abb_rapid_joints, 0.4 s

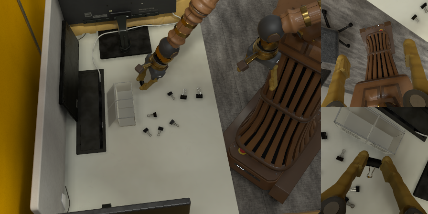R joints 119 1 -20 95 6 -1 17, 547 -424 129, 35 -33 -88, -52 -85 11, 24. L joints 147 -11 41 84 -16 -64 48, 428 -44 362, 0 0 -100, 0 -100 0, 100. Torso joints 405. Camera 1181 214 1373, -40 -35 -85, -63 77 -2
T_ROB_R: MoveAbsJ [119.0,1.1,-19.5,94.6,5.7,-0.9,17.2], vmax, fine, tool0;
T_ROB_R: g_MoveTo 24.2;
T_ROB_L: MoveAbsJ [146.7,-11.4,41.2,84.0,-16.1,-63.8,47.7], vmax, fine, tool0;
T_ROB_L: g_MoveTo 100.0;
Set_torso [405.0];

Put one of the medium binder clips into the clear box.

T_ROB_R: MoveAbsJ [117.9,2.0,-21.1,94.5,12.0,2.6,24.0], vmax, fine, tool0;
T_ROB_R: g_MoveTo 0.0;
